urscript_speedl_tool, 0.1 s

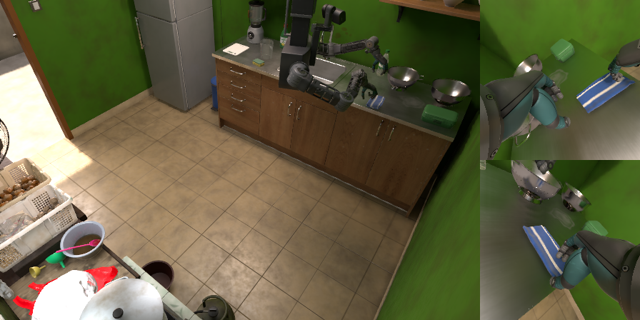R 935 1284 2029, 8 100 -1, 100 -8 -1, 44, tips 15 17 124, 24 77 126, 6 76 125, -10 40 66. L 1029 1172 2198, 1 100 0, -80 1 60, 44, tips 15 -17 124, 21 -76 126, 4 -76 125, -13 -77 122. Base. Camera 1575, 0 69 73, 100 0 0

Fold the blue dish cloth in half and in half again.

speedl(in_tool([-0.009, 0.039, -0.008, 0.02, 0.04, -0.63]), a=5) # right
rq_move(137) # right
set_thumb([0.000, 0.000, 0.000]) # right
set_index([0.000, 0.000, 0.000]) # right
set_middle([0.000, 0.000, 0.000]) # right
set_ring([0.000, 0.000, 0.000]) # right
speedl(in_tool([0.000, 0.000, 0.000, 0.00, 0.00, 0.00]), a=5) # left
rq_move(136) # left
set_thumb([0.000, 0.000, 0.000]) # left
set_index([0.000, 0.000, 0.000]) # left
set_middle([0.000, 0.000, 0.000]) # left
set_ring([0.000, 0.000, 0.000]) # left
set_base([0.000, 0.000, 0.00])
